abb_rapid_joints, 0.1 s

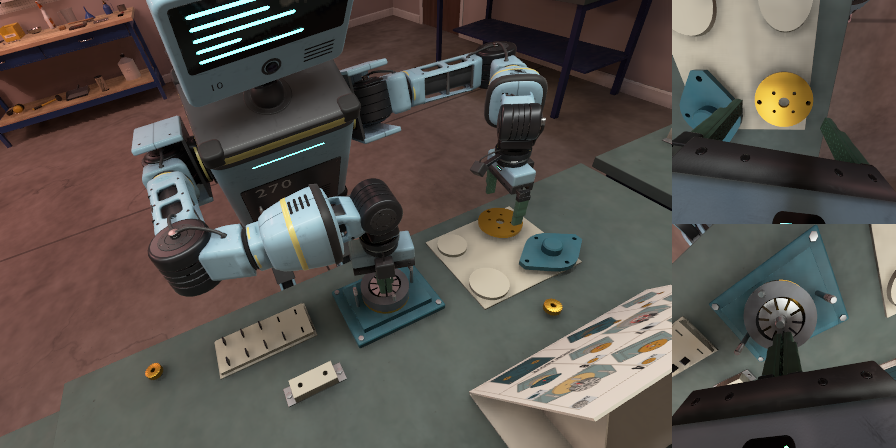R joints 121 2 -89 86 -88 91 -79, 465 69 86, 0 0 -100, 30 95 0, 2. L joints 137 86 -106 123 92 -91 115, 384 421 78, 0 0 -100, -98 22 0, 110. Torso joints 381. Base. Camera 883 -105 676, -72 18 -67, 37 91 -16
T_ROB_R: MoveAbsJ [120.9,2.1,-88.6,85.8,-88.0,91.3,-78.7], vmax, fine, tool0;
T_ROB_R: g_MoveTo 1.9;
T_ROB_L: MoveAbsJ [137.1,86.0,-106.3,123.2,92.1,-90.8,114.5], vmax, fine, tool0;
T_ROB_L: g_MoveTo 110.0;
Set_torso [381.5];
Set_base [0.0,0.0,0.0];

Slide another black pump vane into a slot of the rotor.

T_ROB_R: MoveAbsJ [120.5,2.0,-88.9,85.8,-88.3,91.1,-78.7], vmax, fine, tool0;
T_ROB_R: g_MoveTo 0.0;
